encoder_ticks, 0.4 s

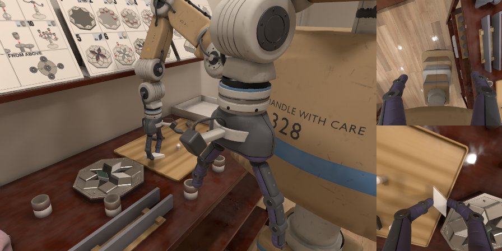R joints 12 121 -74 129 -24 -4 70, 95 -540 818, 0 0 -100, 86 51 0, 25, tips 0 -19 146, 0 22 146. L joints 125 -15 -89 87 -84 32 -77, 284 -32 1032, 0 0 -100, 0 -100 0, 126, tips 0 75 146, 0 -74 147. Torso joints 468. Base. Camera 513 140 1276, -59 -70 -40, -77 64 1
2187,3429,1209,3511,1773,2000,2846,25,0,-19,146,0,22,146,3466,1883,1038,3036,1093,2414,1177,126,0,75,146,0,-74,147,468,0,0,2048

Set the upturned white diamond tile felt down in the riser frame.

2147,3408,1380,3483,1667,2046,2724,10,0,-14,144,0,12,143,3466,1883,1039,3036,1093,2414,1178,126,0,75,146,0,-74,147,468,0,0,2048
